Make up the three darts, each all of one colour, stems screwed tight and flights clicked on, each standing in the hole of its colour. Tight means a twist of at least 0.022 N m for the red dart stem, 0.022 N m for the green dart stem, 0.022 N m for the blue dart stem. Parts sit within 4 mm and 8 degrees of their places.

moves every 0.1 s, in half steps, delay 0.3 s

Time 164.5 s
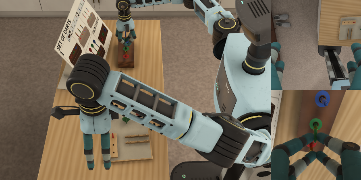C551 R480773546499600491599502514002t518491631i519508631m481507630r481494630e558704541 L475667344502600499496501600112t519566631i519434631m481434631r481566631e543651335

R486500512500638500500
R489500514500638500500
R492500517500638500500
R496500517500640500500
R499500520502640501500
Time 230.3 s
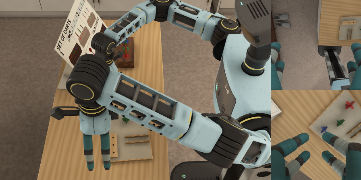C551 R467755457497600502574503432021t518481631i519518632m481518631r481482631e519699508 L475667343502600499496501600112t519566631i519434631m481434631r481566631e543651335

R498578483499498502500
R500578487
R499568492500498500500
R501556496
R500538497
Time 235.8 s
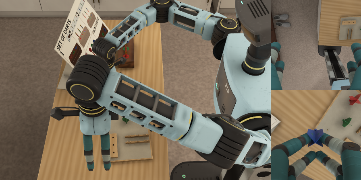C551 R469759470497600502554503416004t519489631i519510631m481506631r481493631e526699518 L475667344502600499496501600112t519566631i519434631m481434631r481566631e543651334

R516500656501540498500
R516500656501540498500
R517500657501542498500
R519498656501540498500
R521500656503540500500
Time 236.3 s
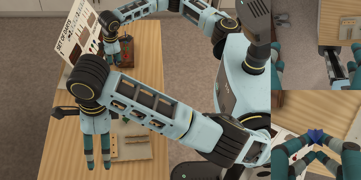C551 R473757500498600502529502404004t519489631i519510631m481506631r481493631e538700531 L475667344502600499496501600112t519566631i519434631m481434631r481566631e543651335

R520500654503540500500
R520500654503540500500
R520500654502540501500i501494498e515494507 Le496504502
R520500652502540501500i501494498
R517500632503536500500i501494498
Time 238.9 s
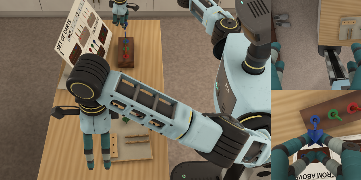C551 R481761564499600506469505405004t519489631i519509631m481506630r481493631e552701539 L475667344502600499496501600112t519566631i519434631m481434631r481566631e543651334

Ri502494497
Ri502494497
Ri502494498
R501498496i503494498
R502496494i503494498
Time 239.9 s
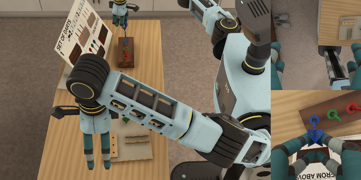C551 R481761564499600506469505405004t519489631i519509631m481506630r481493631e552701539 L475667344502600499496501600112t519566631i519434631m481434631r481566631e543651334

R503500500i503494497
R504500501i503494497
R504502501i503494498
R504504501i503494498
R503506500i503494498
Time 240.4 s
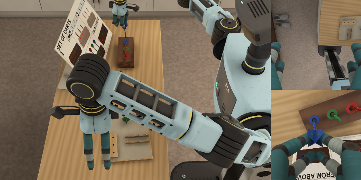C551 R481761564499600506469505405004t519489631i519509631m481506630r481493631e552701539 L475667344502600499496501600112t519566631i519434631m481434631r481566631e543651334

R504506498i503494498
R503504497i503494498
Ri503494498
Ri503494498
Ri503494497
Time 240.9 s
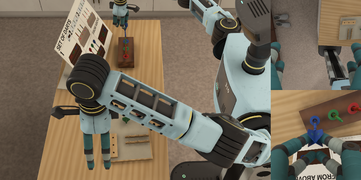C551 R481762564499600506469505405004t519489631i519509631m481506630r481493631e552701539 L475667344502600499496501600112t519566631i519434631m481434631r481566631e543651334

Ri503494497
Ri503494498
R503502500t499507498i503489496m500493496r500508496
R503506500t499511496i503483493m500486493r500514493
R503510500t500513494i502480490m500484491r500517491
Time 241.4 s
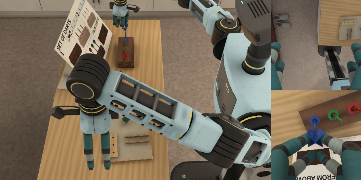C551 R481762564499600506469505405004t519489631i519509631m481506630r481493631e552701539 L475667344502600499496501600112t519566631i519434631m481434631r481566631e543651335

R501512498i502480489
R501514498i502480489
R501514498i502480490
R503512500i502481490
Ri502481490
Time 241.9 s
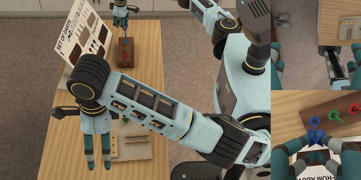C551 R481763564499600506469505405001t518491630i519508631m481505630r481494630e552701539 L475667344502600499496501600112t519566631i519434631m481434631r481566631e543651335

Ri502480490
Rt500511495i502480490
Ri502480490
Ri503481490
R502506507i503481490
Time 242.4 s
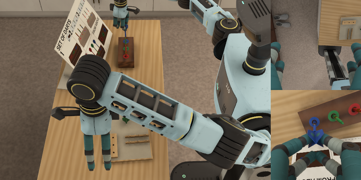C551 R481764564499600506469505405001t518491630i519508631m481505630r481494630e552702539 L475667343502600499496501600112t519566631i519434631m481434631r481566631e543651335

R504502514i503481490
R506500515i503481490
R504500511i503481490
R503500505t500506498i501490496m500492496r500508496
Rt500501500i500501500m500501500r500501500
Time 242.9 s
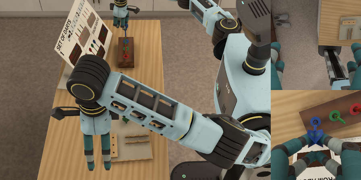C551 R482764565499600506469505405001t518490630i519508631m481505630r481494630e551702538 L475667344502600499496501600112t519566631i519434631m481434631r481566631e543651335

Rt500498500i500502500m500502500r500498500
Rt500496500i500504500m500504500r500496500
Rt500490500i500510500m500510500r500489500
Rt500488501i500512500m500511501r500489501
Rt500494501i500508500r500491501
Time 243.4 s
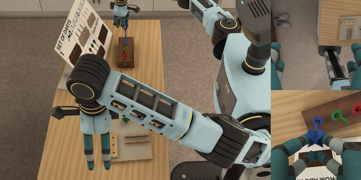C551 R482764566499600506469505405005t518489630i519510631m481508630r481493630e552702539 L475667344502600499496501600112t519566631i519434631m481434631r481566631e543651335

Rt500499500i500503500
Rm500503500r500497500
Rt500501500
hold
hold
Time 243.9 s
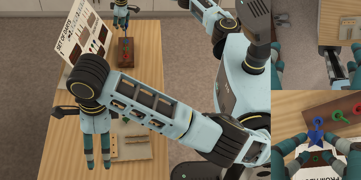C551 R482764567499600506469505405025t518479631i519521631m481519631r481481631e552702539 L475667344502600499496501600112t519566631i519434631m481434631r481566631e543651334

Rt500505500i500495500m500496500r500505500
hold
Rt500505500i500495500m500496500r500505500
Rt500505500i500495500m500496500r500505500
Rt500505500i500495500m500496500r500505500
Rt500505500i500495500m500496500r500505500
Rt500505500i500495500m500496500r500505500
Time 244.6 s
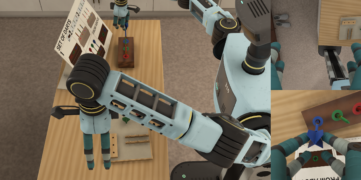C551 R482764567499600506469505405016t518484631i519516631m481516631r481485631e552702539 L475667344502600499496501600112t519566631i519434631m481434631r481566631e543651334

Rt500501500i500499500m500496500r500505500
Rm500496500r500505500
Ri500500499m500496500r500504500
Rm500496500r500503500
Rm500496500
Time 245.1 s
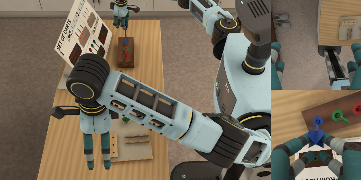C551 R482764567499600506469505405006t518490632i519512632m481511631r481491631e552702539 L475667344502600499496501600112t519566631i519434631m481434631r481566631e543651334

Rt500503499i500496499m500497499r500504498
Rt500504498i500494498m500496497r500506497
R504498495i500494498
R505498491m500496498
R504496488t500503499
hold
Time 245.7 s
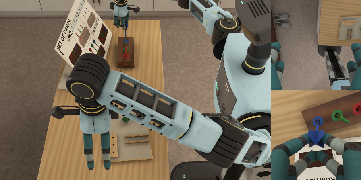C551 R482764567499600506469505405005t518490631i519512631m481508631r481495631e552702539 L475667344502600499496501600112t519566631i519434631m481434631r481566631e543651334

Rt500502500i500497499m500498499r500502499
Rt500500499i500499500m500500499r500499500
Rt500498500i500502500m500502500r500498500
Rt500496500i500504500m500504500r500496500
Rt500490500i500510500m500510500r500487500
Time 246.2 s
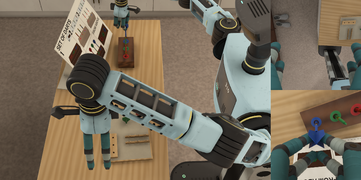C551 R482764565499600506469505405005t518490631i519512631m481508631r481495631e553702539 L475667344502600499496501600112t519566631i519434631m481434631r481566631e543651334

Rr500487500
Ri500504500m500507500
Rt500498500
hold
hold
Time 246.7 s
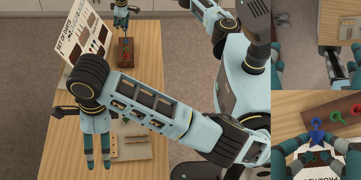C551 R482764565499600506469505405022t518482631i519519631m481516631r481485631e553702539 L475667344502600499496501600112t519566631i519434631m481434631r481566631e543651334

R500498497
R498498496t500504500i500495500m500496500r500505500
hold
Rt500504500i500495500
Rt500504500i500495500m500496500r500505500
Rt500504500i500495500m500496500r500505500
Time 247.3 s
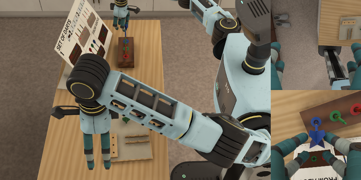C551 R482764565499600506469505405023t518481631i519519631m481519631r481481631e552702539 L475667344502600499496501600112t519566631i519434631m481434631r481566631e543651334

Rt500504500i500495500r500505500
Rt500504500i500495500m500496500r500505500
Rt500504500i500495500m500496500r500505500
Rt500499500i500500499r500505500
Ri500500499m500496500r500505500
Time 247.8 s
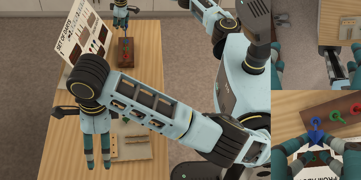C551 R482764565499600506469505405008t518487631i519512631m481513631r481489631e552702539 L475667344502600499496501600112t519566631i519434631m481434631r481566631e543651334

Rm500496500
Rm500496500
Rt500501500i500498500m500499500r500502499
Rt500503499i500495498m500496498r500506497
R503498500
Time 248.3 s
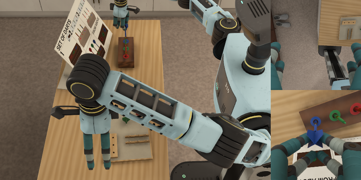C551 R481764565499600506469505405008t518487631i519511631m481508631r481494632e552702539 L475667344502600499496501600112t519566631i519434631m481434631r481566631e543651334

R504498501t500503499i500495498m500495498
R506498502
R506498502
Ri500497499m500497498r500504498
Rt500501500i500499500m500499500r500501500
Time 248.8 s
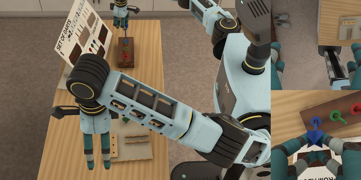C551 R482764565499600506469505405005t518488631i519509631m481508631r481495631e552702539 L475667344502600499496501600112t519566631i519434631m481434631r481566631e543651334

Rt500499500i500501500m500501500r500499500
Rt500496500i500503500m500503500r500497500
Rt500494500i500505500m500505500r500495500
Rt500491500i500510500m500511500r500486500
Rt500496500i500508500m500509500
hold
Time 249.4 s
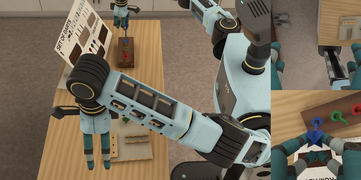C551 R482764566499600506469505405010t518486631i519511631m481510631r481493631e552702539 L475667344502600499496501600112t519566631i519434631m481434631r481566631e543651334

hold
hold
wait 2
R503482500
R503464497500498500500
R503442487500490500500
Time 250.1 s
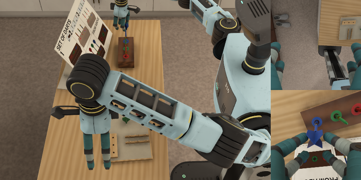C551 R482764566499600506469505405024t518480631i519520631m481520631r481480631e552702539 L475667344502600499496501600112t519566631i519434631m481434631r481566631e543651334

R502434466500480500500
R502458427500470500500
R504492390501466498500
R505518363500464497500
R505528353498464499500
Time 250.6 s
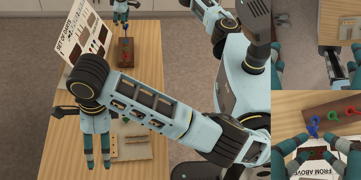C551 R482755563498600506476505403024t518480631i519520631m481520631r481480631e554700539 L475667344502600499496501600112t519566631i519434631m481434631r481566631e543651334

R505532353497464497500
R505532353496464499500e481502495
R508534353497462497500e471502492
R508532353497462497500e463502486
R508532353497462497500e454504481
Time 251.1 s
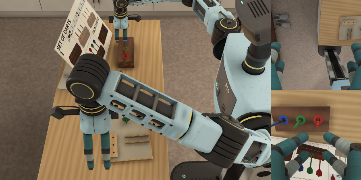C551 R481759536497600506502506400024t518480631i519520631m481520631r481480631e556701540 L475667344502600499496501600112t519566631i519434631m481434631r481566631e543651335

R508532353497464497500i500499500m500498500r500502500
R506534351496464499500m500499500r500501500
R508536353498464499500m500500499
R508534353498464499500m500501500
R508534353498464499500
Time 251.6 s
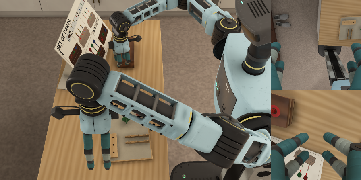C551 R482767502497600504532505405023t518480631i519520631m481519631r481481631e546702536 L475667344502600499496501600112t519566631i519434631m481434631r481566631e543651335

R508532353497464500500e421514432
R508532353497464500500i500499500m500499500r500502499e425514427
R510534354498464499500i500500501m500499500r500500499e427514418
R511534358498464499500r500499500e432518412
R510530375498468499500r500499500
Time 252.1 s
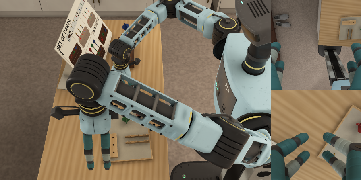C551 R482774471497600503556504417023t518480631i519519631m481519631r481481631e530705523 L475667344502600499496501600112t519566631i519434631m481434631r481566631e543650334

R509524397497474500500
R506516428497482500500i500500499
R505510455497488500500
R503504480
hold
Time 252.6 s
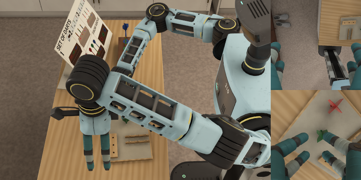C551 R482781445498600503573503432023t518480631i519519632m481519631r481481631e519708506 L475667343502600499496501600112t519566631i519434631m481434631r481566631e543651334

hold
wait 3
R502500501
hold
hold
R499514504
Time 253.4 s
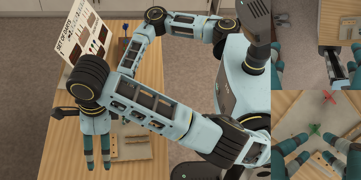C551 R482782443498600502575503434023t518480631i519519631m481519631r481481631e518709505 L475667343502600499496501600112t519566631i519434631m481434631r481566631e543651334

R498530506
R499540504502502501500
R500538503
R502530501
R502522501
hold
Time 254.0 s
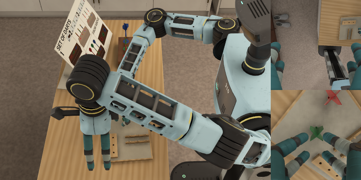C551 R482787443498600502575503433023t518480631i519519631m481519631r481481631e518711504 L475667344502600499496501600112t519566631i519434631m481434631r481566631e543651334

R502504501
hold
hold
R503498500
R504498498t500504500i500496500m500495500r500504500
hold
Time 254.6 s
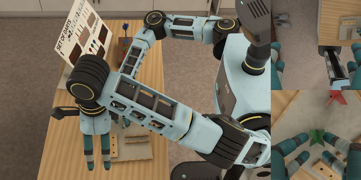C551 R482790443497600502574504433023t518480631i519519631m481519631r481481631e518713503 L475667343502600499496501600112t519566631i519434631m481434631r481566631e543651334

Rt500504500i500496500r500504500
Rt500504500i500496500m500495500r500504500
Rt500504500i500496500m500495500r500504500
Rt500504500i500496500r500504500
Rt500504500i500496500m500495500r500504500
Rt500504500i500496500m500495500r500504500
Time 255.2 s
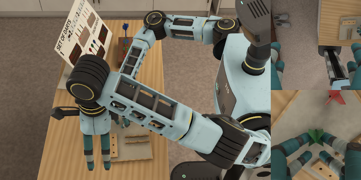C551 R482790443497600502574504433012t518486631i519514631m481513631r481486631e518713503 L475667343502600499496501600112t519566631i519434631m481434631r481566631e543651334

Rt500499500i500501500m500495500r500504500
Rt500499500i500501500r500504500
Rr500504500
Ri500499500m500499500r500503500
Rt500504499i500494498m500494498r500504498
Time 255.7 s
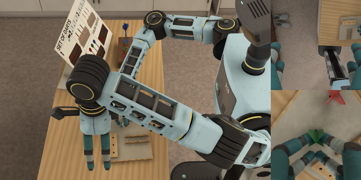C551 R482790443497600502574504433007t518489631i519512631m481506631r481491631e518713503 L475667343502600499496501600112t519566631i519434631m481434631r481566631e543651334

Rm500494497r500504498
R502496501
R502488501i500495498
R502472501m500495498r500505498
R501442506
R501410511
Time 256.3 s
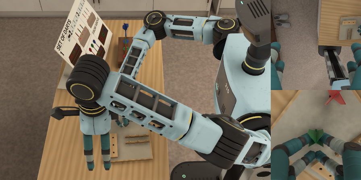C551 R482790443497600502574504433005t518490631i519511631m481505631r481492631e518713503 L475667344502600499496501600112t519566631i519434631m481434631r481566631e543651334

R501390524498500499500
R502386540
R502394568
R501408595e543454565
R499430622e555464575
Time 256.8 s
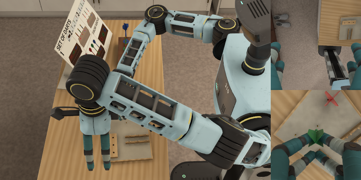C551 R482777445497600502574504433005t518490631i519511631m481505631r481492631e519707507 L475667343502600499496501600112t519566631i519434631m481434631r481566631e543651334

R498452640501502498500
R500472651
R500486656
R500494656
R500498656501502498500
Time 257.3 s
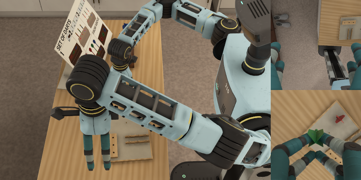C551 R481759465497600501574503433005t518490631i519511631m481505631r481492631e529699522 L475667344502600499496501600112t519566631i519434631m481434631r481566631e543651334

R499500655
R499502658
R499500658502502501500
R499500658
R499500658
